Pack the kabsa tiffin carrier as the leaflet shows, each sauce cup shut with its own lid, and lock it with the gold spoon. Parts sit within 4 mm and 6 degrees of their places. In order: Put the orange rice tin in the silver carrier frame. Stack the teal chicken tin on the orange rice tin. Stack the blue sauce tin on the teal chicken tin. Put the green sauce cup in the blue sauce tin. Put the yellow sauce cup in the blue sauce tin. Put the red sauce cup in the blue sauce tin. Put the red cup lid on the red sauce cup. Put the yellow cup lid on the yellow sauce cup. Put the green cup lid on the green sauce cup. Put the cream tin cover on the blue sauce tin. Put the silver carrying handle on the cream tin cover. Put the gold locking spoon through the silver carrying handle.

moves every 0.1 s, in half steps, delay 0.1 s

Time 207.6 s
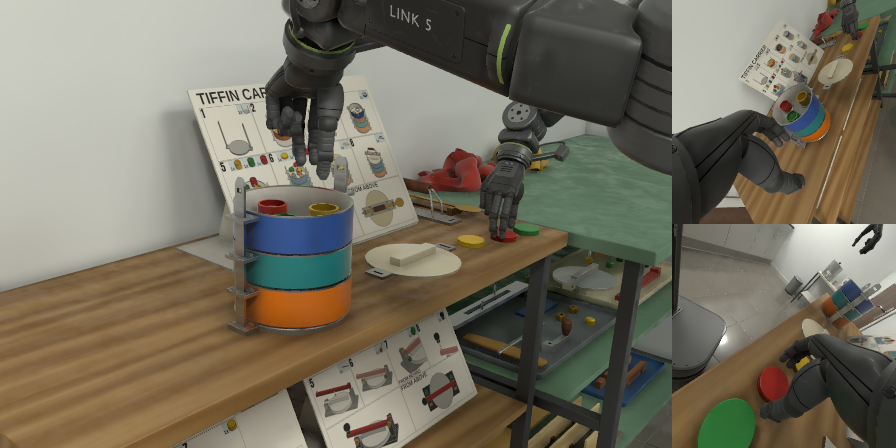C517 R579597571499600498450498414058t513504605i520574605m505575606r491534556l482533550e642502593 L497539432500600499529499404046t513490605i520431605m506431605r492466556l482467550e556510362

R503510496
R503508496
hold
hold
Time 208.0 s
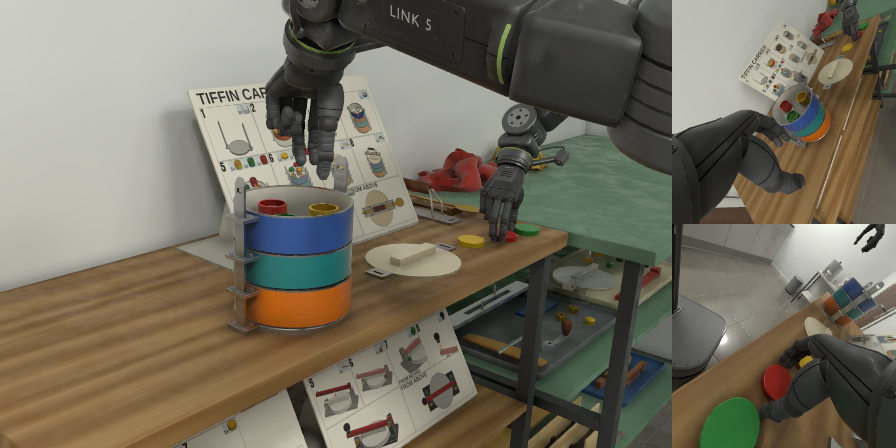C517 R579599571500600498450498414058t513504605i520574605m505575606r491534556l482533550e641504593 L497539432500600499529499404046t513490605i520431605m506431605r492466556l482467550e556510362

hold
R502500498500500502500
Rt500501499
R502502498
hold
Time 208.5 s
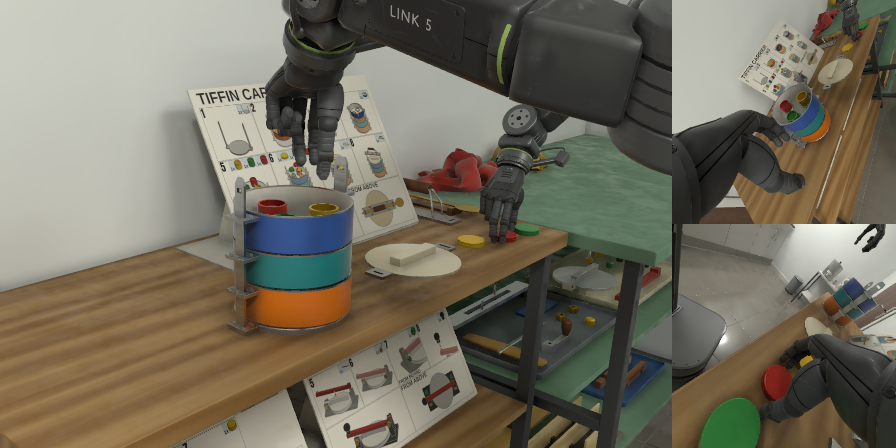C517 R579599571499600498450498414059t513503605i520574605m505575606r491534556l482533550e641503593 L497539432500600500529499404046t513490605i520431605m506431605r492466556l482467550e556510362

R500500498
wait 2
Rt500506500i500496500m500497499
Rt500508501i500494501m500495500
Ri500494500m500495500
Rt500506500i500495500m500495500
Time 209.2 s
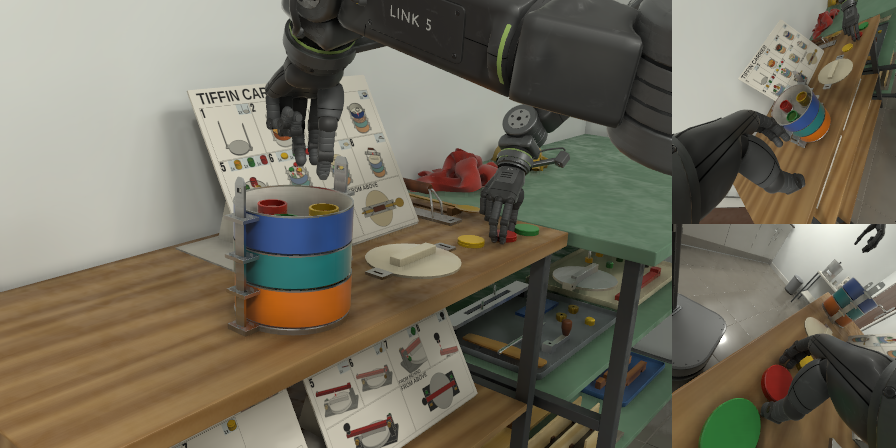C517 R579599571499600498450498414053t513506604i520571605m505572605r491534556l482533550e641504593 L497539432500600500529499404046t513490605i520431605m506431605r492466556l482467550e556510362

Rt500505500i500496500m500495500
Ri500495500m500495500
Rt500505500i500495500m500495500
Ri500495500m500495500
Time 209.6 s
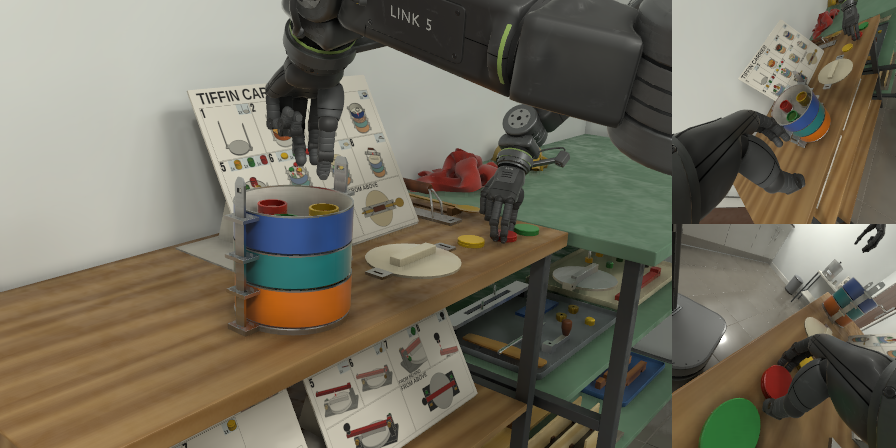C517 R579599571499600498450498414044t512509604i520565605m505566605r491534556l482533550e641504593 L497539432500600500529499404046t513490605i520431605m506431605r492466556l482467550e556510362

Rt500504500i500499500m500499500
Rt501512499i499496499m500496499r500500498l500500498
R502498500t501521497i499492498m500492497
R502494500t502523496i499490498m500491497r500500497l501500498
R502488500t501523496i499489498m500489497l501500498
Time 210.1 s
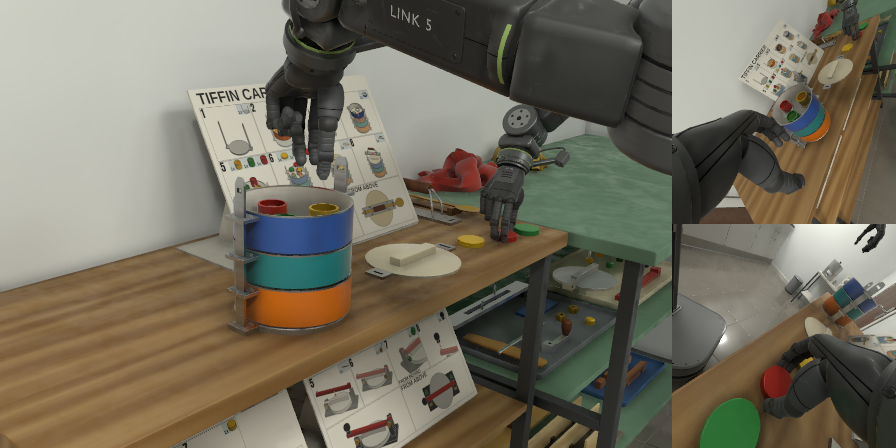C517 R579599571499600498450498414041t513510604i520563605m505564605r491534554l482533549e641504593 L497539432500600500529499404046t513490605i520431605m506431605r492466556l482467550e556510362

R502484500r500500498
R502480500r500500498l500500498
R502480500t502523496r500500498l500500498
R502480500
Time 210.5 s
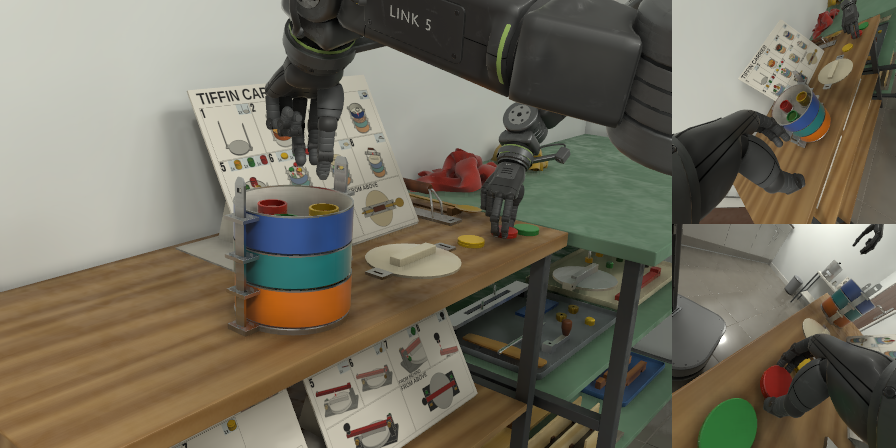C517 R579597571499600498450498414040t512511604i520563605m505564605r492534552l483533547e642502593 L497539432500600499529499404046t513490605i520431605m506431605r492466556l482467550e556510362

R502482500r500500498l500501498
R502486498
R502490498
Rr500501498l500501499
